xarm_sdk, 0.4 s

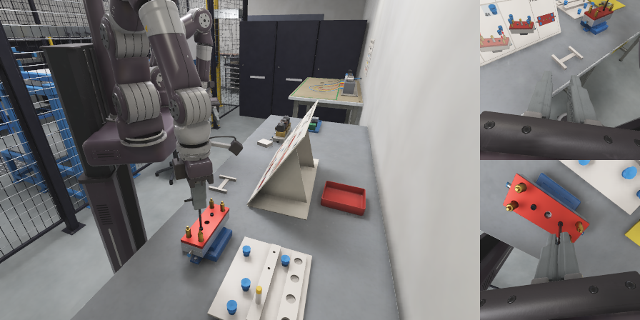R 218 -431 1005, 0 0 -100, 25 -97 0, 4. L 276 94 1021, 20 -87 -45, -97 -23 0, 24. Base. Camera 247 -892 1353, 13 88 -47, 99 -14 0
right.set_servo_cartesian([218.4, -430.8, 1005.5, -180.0, 0.0, 14.4])
right.set_gripper_position(40)
left.set_servo_cartesian([276.3, 94.0, 1020.8, 179.6, -63.5, -76.5])
left.set_gripper_position(213)
base.move(0.0, 0.0, 0.0)

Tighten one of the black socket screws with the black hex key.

right.set_servo_cartesian([218.0, -431.1, 1005.8, -179.8, -0.1, -3.7])
right.set_gripper_position(0)
left.set_servo_cartesian([276.1, 94.1, 1020.8, 179.7, -63.6, -76.5])
base.move(0.0, 0.1, 0.0)
